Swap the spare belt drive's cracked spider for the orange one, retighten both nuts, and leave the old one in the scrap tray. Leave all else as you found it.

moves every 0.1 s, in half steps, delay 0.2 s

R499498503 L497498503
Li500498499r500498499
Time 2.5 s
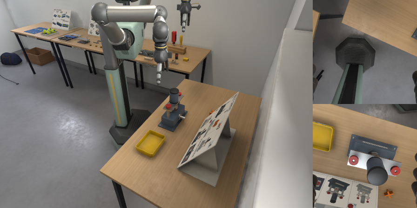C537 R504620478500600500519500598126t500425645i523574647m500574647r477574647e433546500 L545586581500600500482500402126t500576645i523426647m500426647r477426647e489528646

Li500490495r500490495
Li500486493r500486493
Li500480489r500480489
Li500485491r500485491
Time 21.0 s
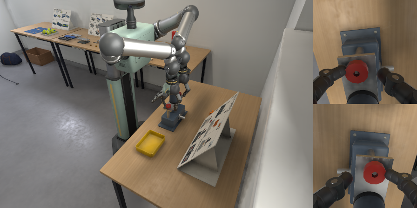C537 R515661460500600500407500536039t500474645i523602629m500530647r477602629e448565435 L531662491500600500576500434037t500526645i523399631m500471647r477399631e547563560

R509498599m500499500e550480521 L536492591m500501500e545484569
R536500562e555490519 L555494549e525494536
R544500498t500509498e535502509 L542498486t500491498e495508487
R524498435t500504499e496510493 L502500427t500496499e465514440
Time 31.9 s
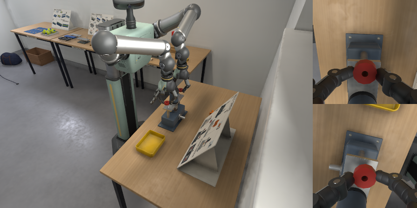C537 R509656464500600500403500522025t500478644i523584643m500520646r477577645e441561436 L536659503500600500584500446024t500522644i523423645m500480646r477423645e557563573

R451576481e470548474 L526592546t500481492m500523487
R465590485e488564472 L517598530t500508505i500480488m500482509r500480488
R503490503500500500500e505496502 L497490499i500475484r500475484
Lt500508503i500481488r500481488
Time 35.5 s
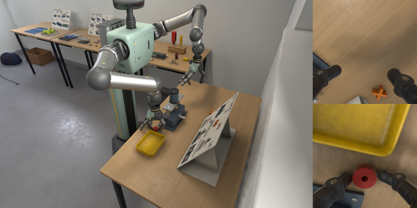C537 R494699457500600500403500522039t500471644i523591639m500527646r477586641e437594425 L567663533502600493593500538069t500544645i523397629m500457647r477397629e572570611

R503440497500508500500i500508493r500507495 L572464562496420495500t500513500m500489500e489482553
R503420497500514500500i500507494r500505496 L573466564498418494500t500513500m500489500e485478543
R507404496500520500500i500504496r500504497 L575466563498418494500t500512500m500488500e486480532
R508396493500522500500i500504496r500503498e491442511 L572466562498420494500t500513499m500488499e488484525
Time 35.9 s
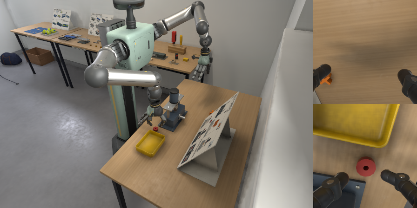C537 R495688456500600500404500527043t500469644i523598633m500529646r477599632e433588426 L584656547508599494554501584098t500558645i523397629m500443647r477397629e569564623

R507398496501522502500i500502498e493430517 L568468561501422496500t500509500m500489499e486478513
R505404496501520502500e495432521 L566468556502424495500e490480501
R504414494500518500500e493436522 L564470552502426493500t500505500e488478489
R504434492500514500500e496452518 L563470548502430493500e490480484
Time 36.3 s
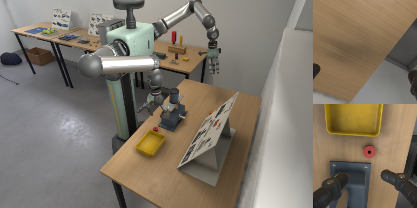C537 R497666455500600500409500542043t500469644i523603629m500529646r477603629e430575429 L600649560514599500495500600126t500572645i523397629m500428646r477397629e566560628

R502458495501510502500e503468514 L561470547502434495500e495488479
R501480497e505482509 L555474544503440497500e494484470
L553474543503444497500e496486465
L545476539503448497500e502496468
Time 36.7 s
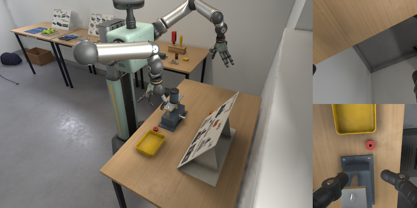C537 R498653453500600500414500551043t500469644i523603629m500529646r477602629e428567433 L614642571514598509445500583126t500576645i523397629m500426646r477397629e564556624

L536484532503458497500
R499498503 L522490520503476497500
hold
hold
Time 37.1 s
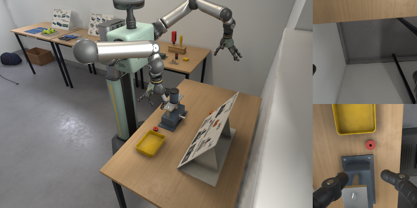C537 R498653453500600500414500551043t500469644i523603629m500529646r477602629e428567433 L624638579511598516419500559126t500576645i523397629m500426646r477397629e565556619

L496498501500500500500
hold
hold
hold
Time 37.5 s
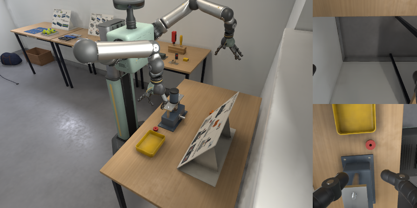C537 R498653453500600500414500551043t500469644i523603629m500529646r477602629e429567433 L624638579512598517418500558126t500576645i523397629m500426646r477397629e565556619

R498498501 L496500501
R497498499 L496500499
hold
hold
hold
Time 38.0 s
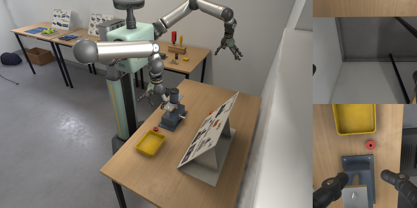C537 R498653453500600500414500551043t500469644i523603629m500529646r477602629e428567433 L624638578512598517418500558126t500576645i523397629m500426646r477397629e565556619

L508502523498520501500
L519508544496540501500
R499498504 L523516555495550504500
L523526562496556506500
L527532565496562506500
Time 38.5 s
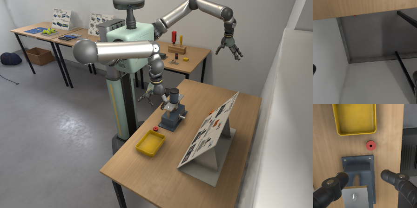C537 R498653453500600500414500551043t500469644i523603629m500529646r477602629e428567433 L627640584513598513432500573126t500576645i523397629m500426646r477397629e565557628

L527538565498568505500e504536556
L525546567498572507500e511550551
L525554567498574507500e514558542
L523564566501580508500e515560531
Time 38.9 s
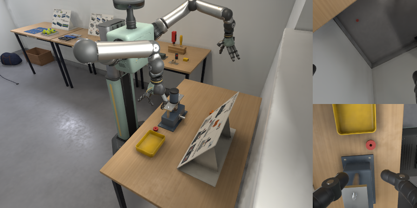C537 R498653453500600500414500551043t500469644i523603629m500529646r477602629e428567433 L633648598513599503475500597126t500576645i523397629m500426646r477397629e565565641

L521570562501582508500e519558512
L518572559503582508500e520554502
L515574556504582507500e519552493
L514578552506582506500e520552485
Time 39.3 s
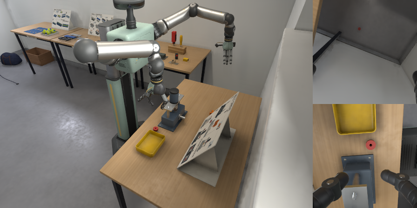C537 R498653453500600500414500551043t500469644i523603629m500529646r477602629e429567433 L638663612505600497535500594126t500576645i523397629m500426646r477397629e569578646

L513582550506582504500e524558477
L514578546506580504500e521556474
L510576541508578504500e518554473
L507574533509576501500e514554480
